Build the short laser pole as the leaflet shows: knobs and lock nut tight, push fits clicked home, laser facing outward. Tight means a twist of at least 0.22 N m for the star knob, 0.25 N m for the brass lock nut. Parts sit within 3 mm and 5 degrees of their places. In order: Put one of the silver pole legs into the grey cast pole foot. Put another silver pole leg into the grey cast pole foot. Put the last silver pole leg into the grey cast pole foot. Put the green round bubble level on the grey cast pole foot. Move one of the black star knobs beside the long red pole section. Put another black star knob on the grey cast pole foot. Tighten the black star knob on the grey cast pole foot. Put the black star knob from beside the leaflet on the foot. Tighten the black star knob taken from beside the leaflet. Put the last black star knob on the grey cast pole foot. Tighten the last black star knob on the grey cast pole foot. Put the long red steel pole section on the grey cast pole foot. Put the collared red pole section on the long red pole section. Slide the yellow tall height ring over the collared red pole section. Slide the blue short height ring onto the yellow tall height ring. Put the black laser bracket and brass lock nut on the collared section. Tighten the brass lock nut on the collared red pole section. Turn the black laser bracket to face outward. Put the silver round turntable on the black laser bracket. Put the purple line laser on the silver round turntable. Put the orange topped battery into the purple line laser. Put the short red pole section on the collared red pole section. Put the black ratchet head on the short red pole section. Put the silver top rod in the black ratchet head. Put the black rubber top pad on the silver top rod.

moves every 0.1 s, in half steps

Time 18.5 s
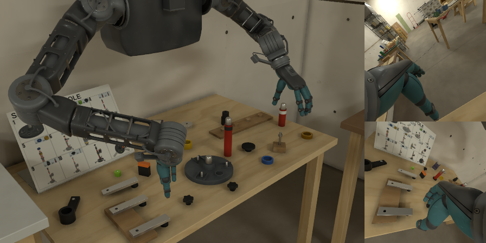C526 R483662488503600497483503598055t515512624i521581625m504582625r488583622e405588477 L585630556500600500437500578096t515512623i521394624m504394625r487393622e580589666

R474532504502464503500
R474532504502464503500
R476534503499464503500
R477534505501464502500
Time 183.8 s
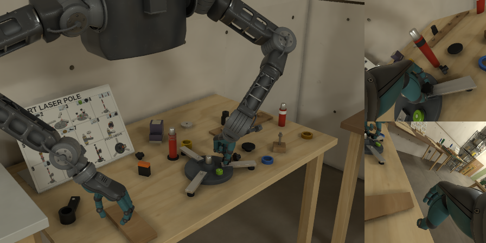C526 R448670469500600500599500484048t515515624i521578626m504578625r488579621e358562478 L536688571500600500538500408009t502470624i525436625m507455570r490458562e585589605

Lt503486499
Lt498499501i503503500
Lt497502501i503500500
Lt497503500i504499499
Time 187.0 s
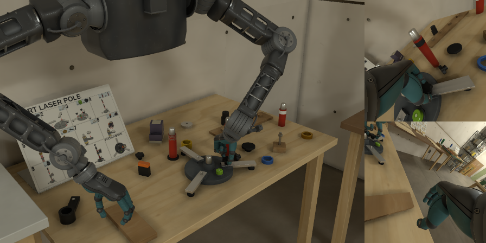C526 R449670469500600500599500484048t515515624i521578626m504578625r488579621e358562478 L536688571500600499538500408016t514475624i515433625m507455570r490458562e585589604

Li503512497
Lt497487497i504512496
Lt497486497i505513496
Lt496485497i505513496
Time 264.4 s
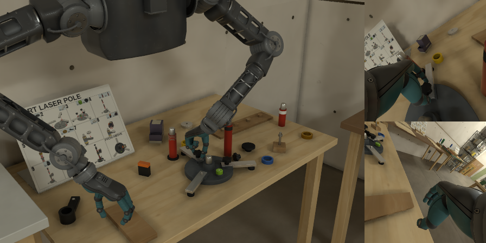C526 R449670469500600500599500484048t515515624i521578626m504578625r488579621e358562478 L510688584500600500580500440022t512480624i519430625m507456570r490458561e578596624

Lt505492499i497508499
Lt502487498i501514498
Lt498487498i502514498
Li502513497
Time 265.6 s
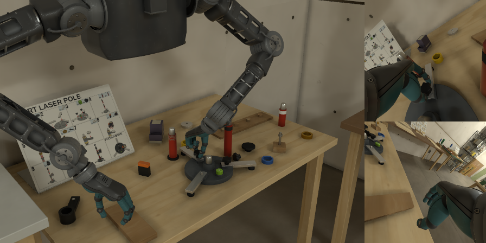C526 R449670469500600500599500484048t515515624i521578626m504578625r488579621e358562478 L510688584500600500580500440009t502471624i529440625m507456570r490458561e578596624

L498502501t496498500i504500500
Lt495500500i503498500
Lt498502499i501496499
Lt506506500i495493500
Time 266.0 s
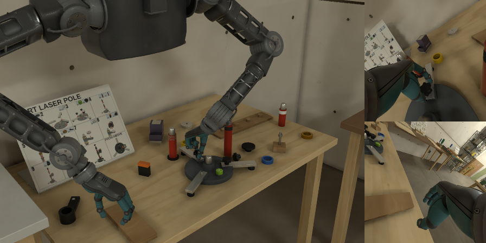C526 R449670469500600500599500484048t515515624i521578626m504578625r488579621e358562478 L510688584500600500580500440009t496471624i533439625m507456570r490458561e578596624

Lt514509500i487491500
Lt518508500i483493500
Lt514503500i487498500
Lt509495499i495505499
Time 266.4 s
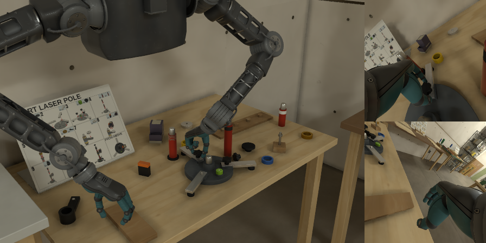C526 R449670469500600500599500484048t515515624i521578626m504578625r488579621e358562478 L510688584500600500580500440022t514480624i516430625m507456570r490458561e578596624

Lt503488498i500512498
Lt501485497i502515497
Lt497487497
hold
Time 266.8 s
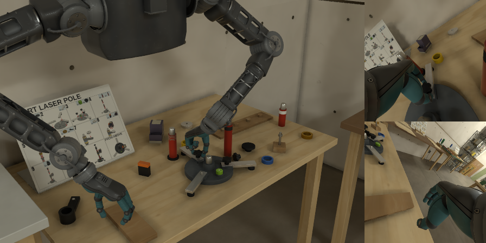C526 R449670469500600500599500484048t515515624i521578626m504578625r488579621e358562478 L510688584500600500580500440017t517477624i515433625m507456570r490458561e578596624

Lt496487497i504513496
Lt495486497i505514496
Lt495485497i506515496
Lt495483498i505515497
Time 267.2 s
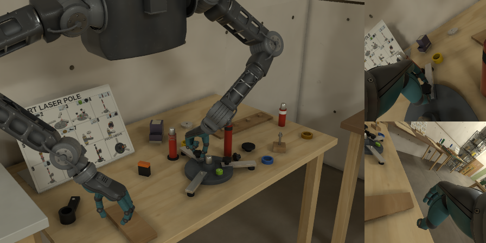C526 R449670469500600500599500484048t515515624i521578626m504578625r488579621e358562478 L510688584500600500580500440016t510476624i521435625m507456570r490458561e578596624

Lt497483498i504515496
Lt499482498i502515496
Lt501483498i499514496
Lt496497500i503502500
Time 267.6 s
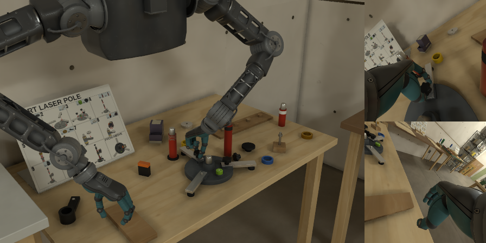C526 R449670469500600500599500484048t515515624i521578626m504578625r488579621e358562478 L510688584500600500580500440007t501470624i530441625m507456570r490458561e578596624

Lt495500500i503498500
Lt497502500i503497500
Lt502505500i498494500
Lt511508500i490492500
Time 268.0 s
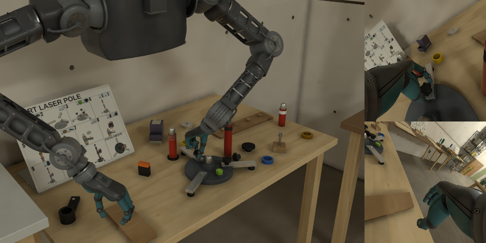C526 R449670469500600500599500484048t515515624i521578626m504578625r488579621e358562478 L510688584500600500580500440011t497472624i533437625m507456570r490458561e578596624

Lt517508500i483492500
Lt517505499i485495500
Lt511498499i492502499
Lt505490499i499510499
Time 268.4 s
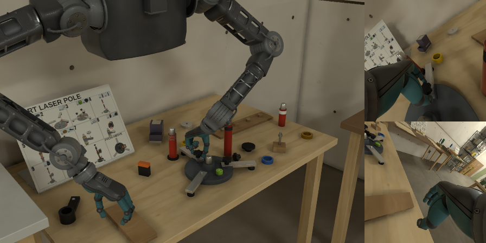C526 R449670469500600500599500484048t515515624i521578626m504578625r488579621e358562478 L510688584500600500580500440021t516479624i515430625m507456570r490458561e578596624

Lt501486498i502514498
Lt497487498i502514498
Li502514497
Lt496487497i503514496
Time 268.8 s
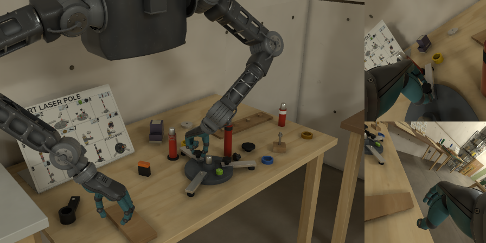C526 R449670469500600500599500484048t515515624i521578626m504578625r488579621e358562478 L510688584500600500580500440017t515477624i516433626m507456570r490458561e578596624

Lt496486497i504514496
Lt495485497i505514496
Lt496484498i505515496
Lt497483498i504515496
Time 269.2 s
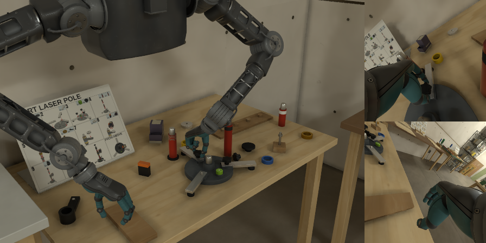C526 R449670469500600500599500484048t515515624i521578626m504578625r488579621e358562478 L510688584500600500580500440015t508475624i523435626m507456570r490458561e578596624

Lt498482498i502515496
Li500515496
Lt496496500i503503500
Lt496499500i504500500
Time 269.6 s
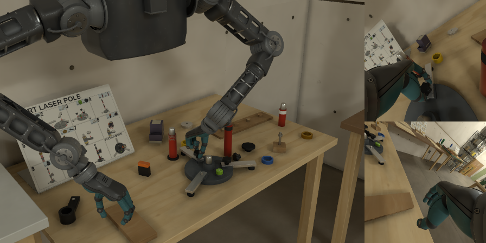C526 R449670469500600500599500484048t515515624i521578626m504578625r488579621e358562478 L510688584500600500580500440007t500471624i531440625m507456570r490458561e578596624

Lt496501500i503498500
Lt500503500i501496500
Lt507507500i493492500
Lt515508500i485491500
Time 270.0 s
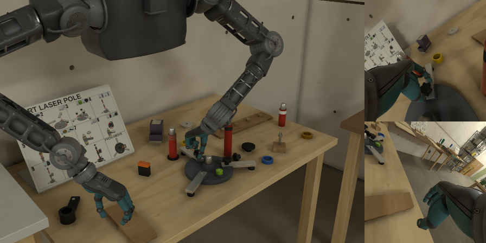C526 R449670469500600500599500484048t515515624i521578626m504578625r488579621e358562478 L510688584500600500580500440013t499474624i531436625m507456570r490458561e578596624

Lt518507500i483494500
Lt513501499i489500499
Lt507493499i496507499
Lt502487498i501513498
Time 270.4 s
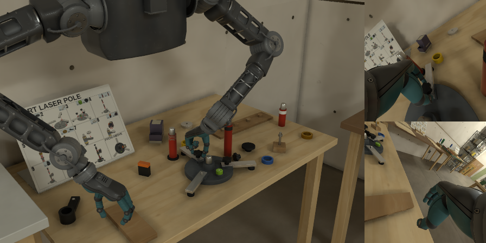C526 R449670469500600500599500484048t515515624i521578626m504578625r488579621e358562478 L510688584500600500580500440020t517478624i515431625m507456570r490458561e578596624

Lt501486497i502514497
Lt497487497i502514497
Lt496487497i503514496
Lt495486497i504514496
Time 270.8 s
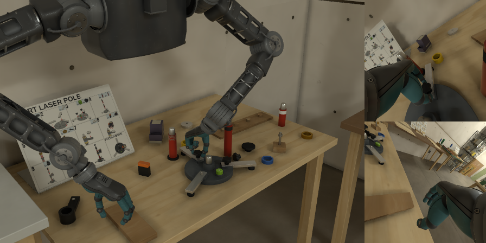C526 R449670469500600500599500484048t515515624i521578626m504578625r488579621e358562478 L510688584500600500580500440018t515477624i515433625m507456570r490458561e578596624

Lt495486497i505515496
Lt496484497i506515496
Lt496483498i505515497
Lt497482498i503516496
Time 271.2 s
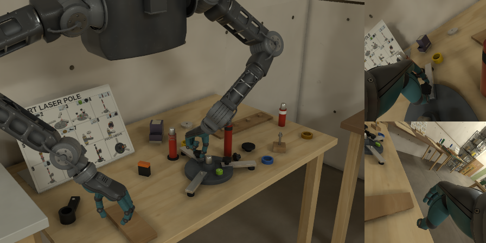C526 R449670469500600500599500484048t515515624i521578626m504578625r488579621e358562478 L510688584500600500580500440014t506475624i525436625m507456570r490458561e578596624

Lt500482498i501515496
Lt502483498i499514496
Lt496498500i503501500
Lt495501500i503498500
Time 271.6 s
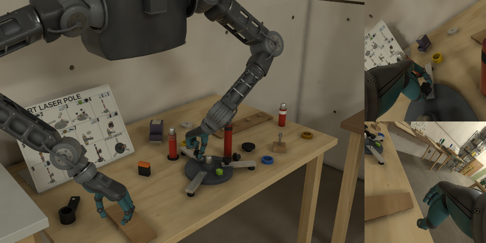C526 R449670469500600500599500484048t515515624i521578626m504578625r488579621e358562478 L510688584500600500580500440007t499470624i531441625m507456570r490458561e578596624

Lt497502500i502497500
Lt504505500i497494500
Lt513508500i489491500
Lt518508500i483492500
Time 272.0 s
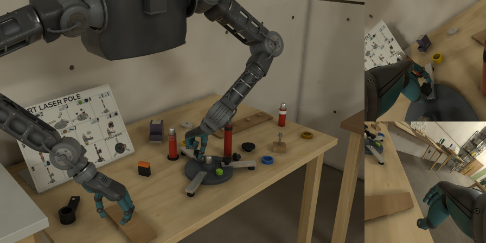C526 R449670469500600500599500484048t515515624i521578626m504578625r488579621e358562478 L510688584500600500580500440015t502475624i528434625m507456570r490458561e578596624

Lt515504499i486497500
Lt509497499i493504499
Lt504489498i499511498
Lt501486498i501515498
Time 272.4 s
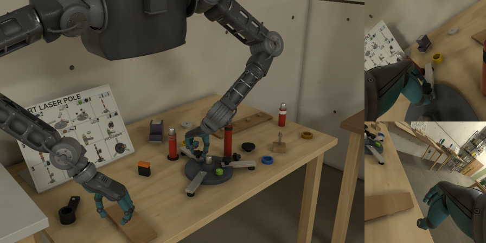C526 R449670469500600500599500484048t515515624i521578626m504578625r488579621e358562478 L510688584500600500580500440019t517478624i515432625m507456570r490458561e578596624

Lt498487498i502514498
Lt497487498i503514497
Lt496486497i504514496
Lt496485497i505514496
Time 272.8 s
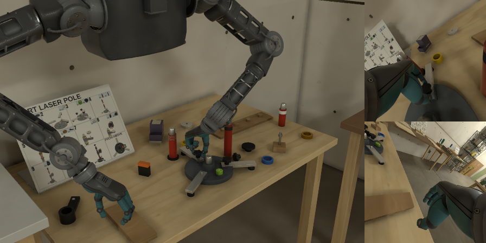C526 R449670469500600500599500484048t515515624i521578626m504578625r488579621e358562478 L510688584500600500580500440018t514477624i516433626m507456570r490458561e578596624

Lt495484497i505515496
Lt496483498i505515496
Lt497483498i503516496
Lt499482498i501516496
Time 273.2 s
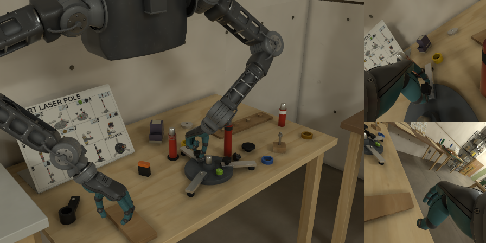C526 R449670469500600500599500484048t515515624i521578626m504578625r488579621e358562478 L510688584500600500580500440012t504474624i526437626m507456570r490458561e578596624

Li499515496
Lt497496500i504503500
Lt496499500i504499500
Lt496501500i503498500
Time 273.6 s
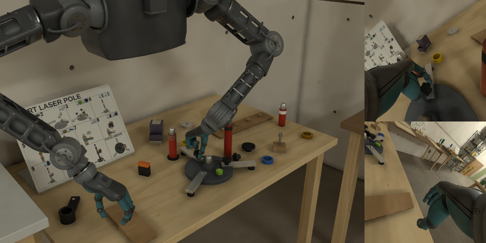C526 R449670469500600500599500484048t515515624i521578626m504578625r488579621e358562478 L510688584500600500580500440008t498471624i532440626m507456570r490458561e578596624

Lt501504499i499495499
Lt509508500i491492500
Lt517509500i485492500
Lt517506500i484495500
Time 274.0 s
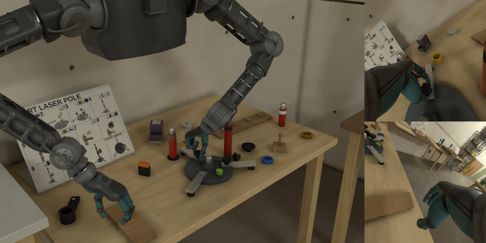C526 R449670469500600500599500484048t515515624i521578626m504578625r488579621e358562478 L510688584500600500580500440019t506478624i524432626m507456570r490458561e578596624

Lt512500499i491501499
Lt505491499i497508499
Lt501486498i501513498
Lt498486498i502515497
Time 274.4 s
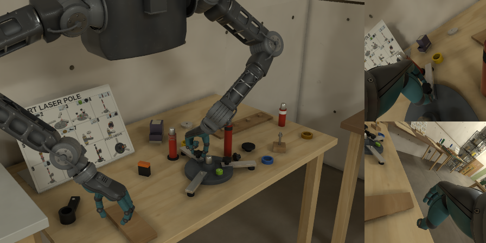C526 R449670469500600500599500484048t515515624i521578626m504578625r488579621e358562478 L510688584500600500580500440019t517477624i515432625m507456570r490458561e578596624

Lt497487498
Lt496487497i503514496
Lt495486497i504514496
Lt495485497i505515496
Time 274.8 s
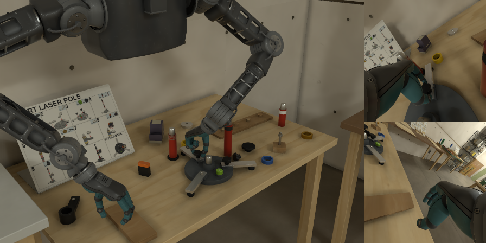C526 R449670469500600500599500484048t515515624i521578626m504578625r488579621e358562478 L510688584500600500580500440018t513477624i517433625m507456570r490458561e578596624

Lt495484497i505515496
Lt496483497i505516496
Lt497482498i503516496
Lt500482498i501516496
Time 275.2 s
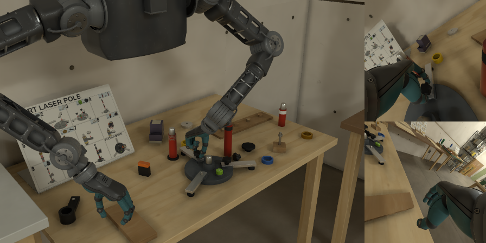C526 R449670469500600500599500484048t515515624i521578626m504578625r488579621e358562478 L510688584500600500580500440012t503473624i527437625m507456570r490458561e578596624

Lt496495500i503504500
Lt496498500i503501500
Lt496500500i503498500
L498502501t498502500i501497500
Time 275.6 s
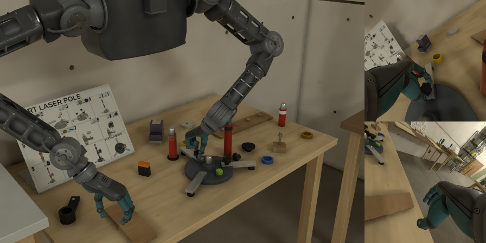C526 R449670469500600500599500484048t515515624i521578626m504578625r488579621e358562478 L510688584500600500580500440009t497471624i532439625m507456570r490458561e578596624

L500502500t506506500i495493500
Lt514508500i487492500
Lt518507500i483494500
Lt514503499i488498499
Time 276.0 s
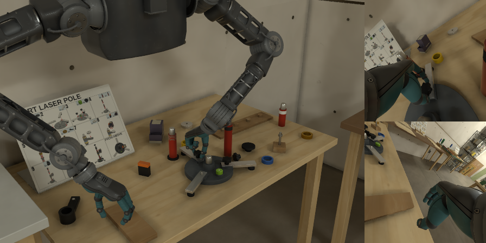C526 R449670469500600500599500484048t515515624i521578626m504578625r488579621e358562478 L510689584500600500580500440020t510479624i520431626m507456570r490458561e578596624

Lt508496499i495505499
Lt503488498i500512498
Lt501485498i502515498
Lt497487498i502514497
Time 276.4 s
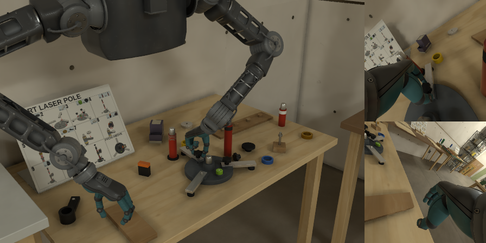C526 R449670469500600500599500484048t515515624i521578626m504578625r488579621e358562478 L510688584500600500580500440018t517477624i515432626m507456570r490458561e578596624

Lt496487497
Lt495486497i503514496
Lt495485497i505515496
Lt494484497i506515496
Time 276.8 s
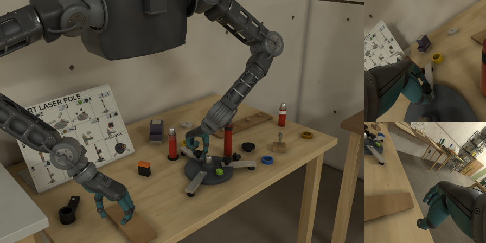C526 R449670469500600500599500484048t515515624i521578626m504578625r488579621e358562478 L510688584500600500580500440017t512477624i520434626m507456570r490458561e578596624

Lt494483497i505516496
Lt495482498i503516496
Lt497482498i500516496
L497500499500500500500i498515496
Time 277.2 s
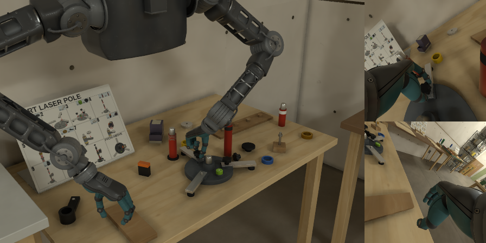C526 R449670469500600500599500484048t515515624i521578626m504578625r488579621e358562478 L510688584500600500580500440009t502472625i529440625m507456570r490458561e578596624

Lt495496499i503502499
Lt495499500i504498500
Lt495501500i503497500
L496500500t502504499i498494500
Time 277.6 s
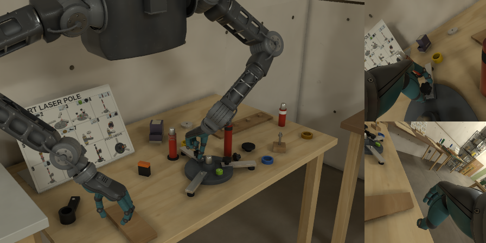C526 R449670469500600500599500484048t515515624i521578626m504578625r488579621e358562478 L510688584500600500580500440010t496473625i533438625m507456570r490458561e578596624

Lt511507499i490492500
Lt518507499i484492500
Lt516505500i485495500
Lt510499500i492502500
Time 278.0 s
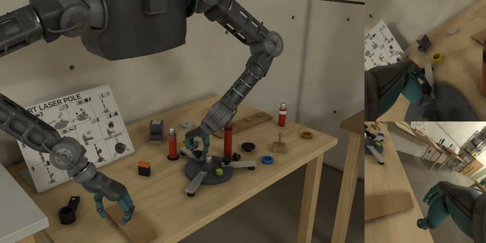C526 R449670469500600500599500484048t515515624i521578626m504578625r488579621e358562478 L510688584500600500580500440022t515480624i516430625m507456570r490458561e578596624

Lt504491499i498509499
Lt501486498i501514498
Lt498486497i502514497
Lt497487497
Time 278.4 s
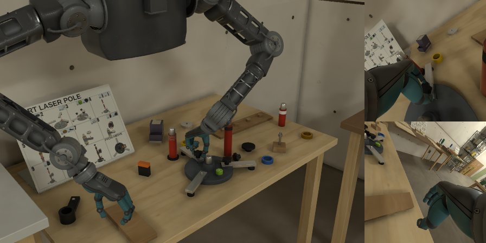C526 R449670469500600500599500484048t515515624i521578626m504578625r488579621e358562478 L510688584500600500580500440017t515477624i515433626m507456570r490458561e578596624

Lt497487497i503513496
Lt496486497i504513496
Lt495485497i505514496
Lt495484497i506515496
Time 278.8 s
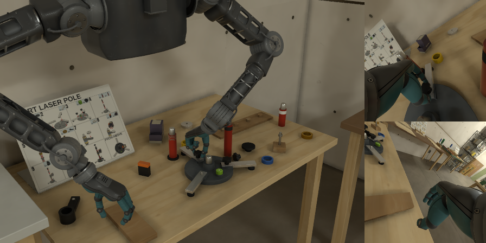C526 R449670469500600500599500484048t515515624i521578626m504578625r488579621e358562478 L510688584500600500580500440017t510477624i521434626m507456570r490458561e578596624

Lt496482498i505515496
Lt497482498i502516496
Lt499482498i499515496
Lt496496500i503503500
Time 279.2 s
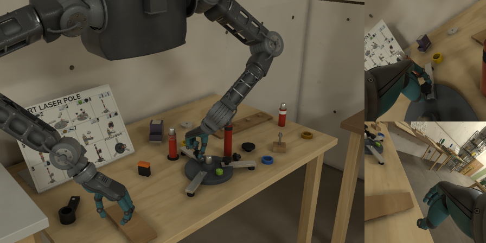C526 R449670469500600500599500484048t515515624i521578626m504578625r488579621e358562478 L510688584500600500580500440007t500470624i530441625m507456570r490458561e578596624

Lt496499500i504499500
Lt496501500i504497500
Lt500503500i501495500
Lt507507500i493492500
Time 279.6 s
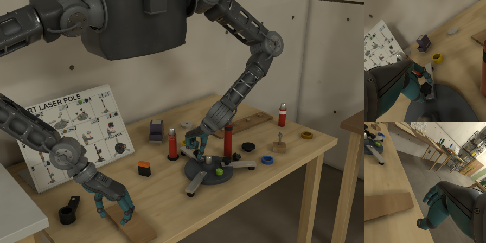C526 R449670469500600500599500484048t515515624i521578626m504578625r488579621e358562478 L510688584500600500580500440011t497472624i533437625m507456570r490458561e578596624

Lt515509500i485492500
Lt518507500i483494500
Lt515501500i489500500
Lt507494499i496507499
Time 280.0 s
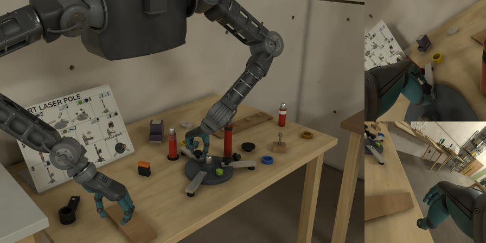C526 R449670469500600500599500484048t515515624i521578626m504578625r488579621e358562478 L510688584500600500580500440021t516479624i515431625m507456570r490458561e578596624

Lt502488498i501513498
Lt501486497i502514497
Lt497488498
Li502512497
Lt495487497i504512496
